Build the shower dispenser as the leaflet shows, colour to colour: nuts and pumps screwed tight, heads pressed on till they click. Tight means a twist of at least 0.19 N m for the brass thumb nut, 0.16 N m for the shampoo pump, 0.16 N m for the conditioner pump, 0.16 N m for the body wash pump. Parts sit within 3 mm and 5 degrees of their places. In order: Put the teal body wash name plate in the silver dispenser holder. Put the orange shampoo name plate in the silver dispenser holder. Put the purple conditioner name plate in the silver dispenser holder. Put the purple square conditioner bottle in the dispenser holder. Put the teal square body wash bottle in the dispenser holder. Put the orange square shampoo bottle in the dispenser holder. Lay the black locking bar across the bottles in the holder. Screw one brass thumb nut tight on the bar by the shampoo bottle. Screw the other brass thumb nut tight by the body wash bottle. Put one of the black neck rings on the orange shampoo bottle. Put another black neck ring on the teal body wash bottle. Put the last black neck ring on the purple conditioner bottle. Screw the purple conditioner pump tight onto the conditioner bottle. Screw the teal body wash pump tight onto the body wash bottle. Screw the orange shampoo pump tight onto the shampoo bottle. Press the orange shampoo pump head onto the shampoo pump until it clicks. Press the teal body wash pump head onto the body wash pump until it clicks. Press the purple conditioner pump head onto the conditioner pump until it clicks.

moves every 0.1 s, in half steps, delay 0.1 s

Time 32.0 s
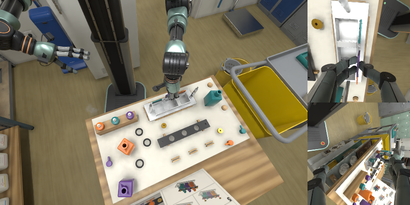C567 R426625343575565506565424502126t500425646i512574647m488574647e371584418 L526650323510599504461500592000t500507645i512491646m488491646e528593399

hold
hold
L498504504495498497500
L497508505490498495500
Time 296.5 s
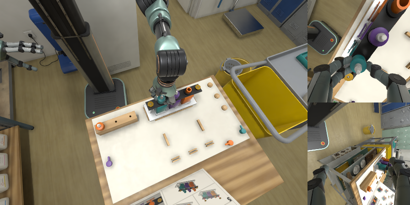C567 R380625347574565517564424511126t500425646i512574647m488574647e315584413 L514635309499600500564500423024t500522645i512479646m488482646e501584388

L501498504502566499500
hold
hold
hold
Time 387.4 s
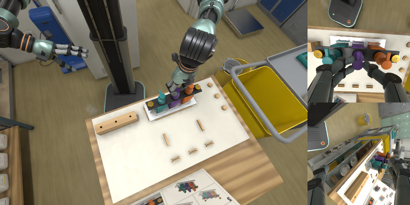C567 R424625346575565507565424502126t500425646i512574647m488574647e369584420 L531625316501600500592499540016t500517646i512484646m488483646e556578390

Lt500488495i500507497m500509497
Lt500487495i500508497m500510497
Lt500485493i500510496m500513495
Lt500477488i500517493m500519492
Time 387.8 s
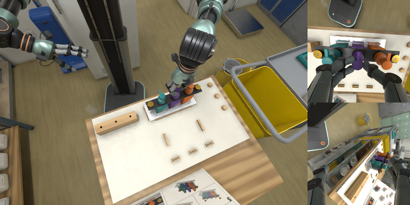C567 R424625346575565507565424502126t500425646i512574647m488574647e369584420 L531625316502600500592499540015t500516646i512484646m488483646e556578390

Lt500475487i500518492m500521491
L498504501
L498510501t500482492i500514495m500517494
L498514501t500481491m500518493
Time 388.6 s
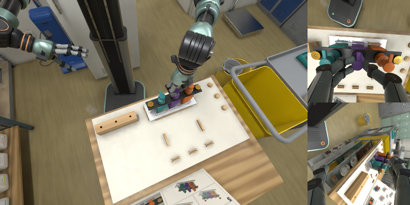C567 R424625346575565507565424502126t500425646i512574647m488574647e369584420 L531628316502600500592499539014t500515645i512485645m488484646e554580391

Lt500475487m500520492
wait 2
L500508500t500478489i500515495m500518494
L500504500t500480490i500513495m500516494
L500498500t500481491i500512496m500515495
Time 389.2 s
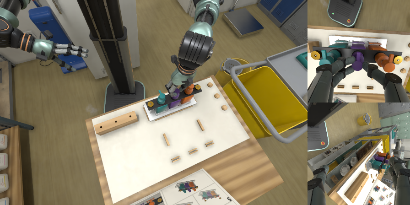C567 R424625346575565507565424502126t500425646i512574647m488574647e369584420 L531627316502600500592499539014t500515645i512485645m488484646e554580391

L500494500t500482492i500512496
Lt500483492i500511496m500514495
L498496501t500488496i500508498m500511497
Lt500489496i500507498m500510497
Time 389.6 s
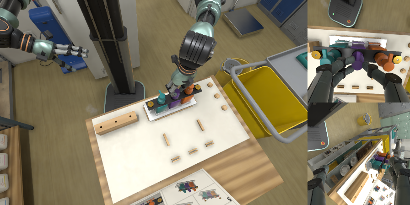C567 R424625346575565507565424502126t500425646i512574647m488574647e369584420 L531627316501600500592499540015t500515645i512484646m488483646e555579391

hold
Lt500491497i500506498m500508498
Lt500497499i500502499m500503499
L500500500t500501500i500499500m500499500
Lt500502500i500498500m500498500
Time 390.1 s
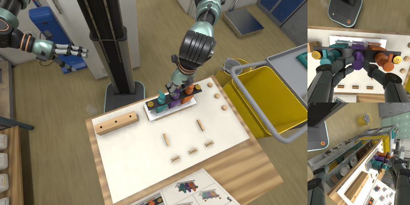C567 R424625346575565507565424502126t500425646i512574647m488574647e369584420 L531627316501600500592499540017t500517646i512483646m488482647e555579391

L498494501t500503500i500497500m500497500
L498474501t500504500i500496500m500495500
L502454496498500501500t500511499i500489500m500490499
L513448470500500503500t500510500i500492501m500492500
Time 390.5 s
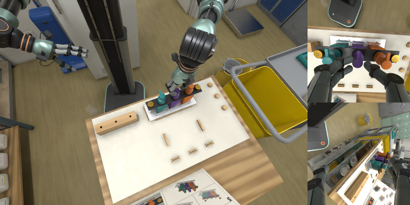C567 R424625346575565507565424502126t500425646i512574647m488574647e369584420 L531622316501600500592499540027t500522646i512478646m488477647e559575389

L525454441500500503500t500507500i500494500
L530466425m500498500
L532474421i500499500
L522484438
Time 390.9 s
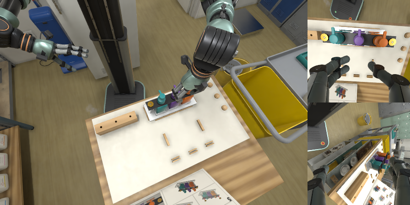C567 R424625346575565507565424502126t500425646i512574647m488574647e369584420 L537614301500600500592501540039t500529646i512473646m488472647e557578375

L515488457
L508494482
hold
hold
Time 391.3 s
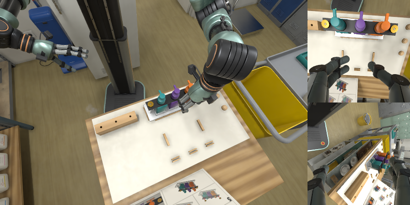C567 R424625345575565507565424502126t500425646i512574647m488574647e369584420 L539613295500600500592500540039t500529646i512472647m488472646e554580369

hold
hold
hold
hold
hold
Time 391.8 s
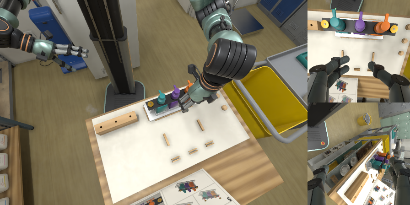C567 R424625346575565507565424502126t500425646i512574647m488574647e369584420 L539613295500600500592500540039t500529646i512472647m488472646e554581369

hold
hold
hold
hold
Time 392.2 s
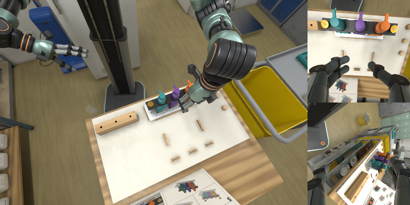C567 R424625346575565507565424502126t500425646i512574647m488574647e369584420 L539613295500600499592500540039t500529646i512472647m488472646e554580369

hold
hold
hold
hold
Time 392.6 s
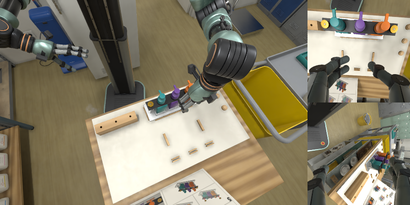C567 R424625346575565507565424502126t500425646i512574647m488574647e369584420 L539613295500600500592500540039t500529646i512472647m488472646e554580369

done
